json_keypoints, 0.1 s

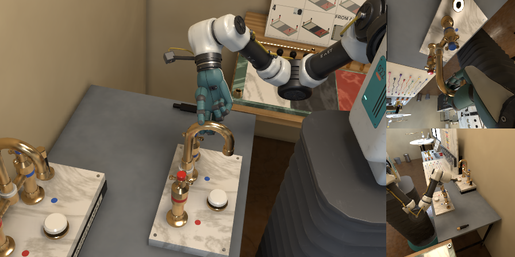R 367 -105 297, 16 98 -10, -43 -3 -90, 15, tips 14 29 124, 23 59 125, 7 59 125, -10 43 56, -22 42 51. Base. Camera 454 584 938, -7 -73 -69, -100 1 8
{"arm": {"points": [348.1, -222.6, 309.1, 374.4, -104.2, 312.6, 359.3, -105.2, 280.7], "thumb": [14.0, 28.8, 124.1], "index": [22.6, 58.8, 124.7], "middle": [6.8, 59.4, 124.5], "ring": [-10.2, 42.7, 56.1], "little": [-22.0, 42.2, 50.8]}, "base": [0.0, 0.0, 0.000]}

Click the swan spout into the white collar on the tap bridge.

{"arm": {"points": [348.3, -221.9, 311.3, 371.4, -103.7, 307.8, 362.5, -104.3, 289.2], "thumb": [21.7, 65.7, 107.3], "index": [20.7, 43.4, 118.3], "middle": [5.6, 46.6, 118.6], "ring": [-10.6, 42.2, 55.9], "little": [-21.6, 42.2, 50.6]}}
